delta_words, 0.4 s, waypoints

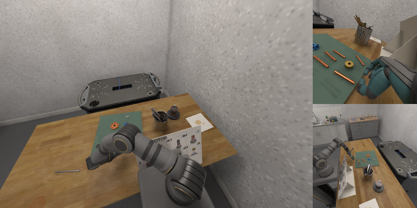R -245 762 298, -8 90 43, 95 -6 29, 5, tips 15 27 91, 15 52 92, 6 36 63. Base. Camera 817, 0 71 71, 100 0 0

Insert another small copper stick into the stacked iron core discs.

R left 4 down 23 away 20 tipaway 0t500500500i500500500m500500500 B500500500
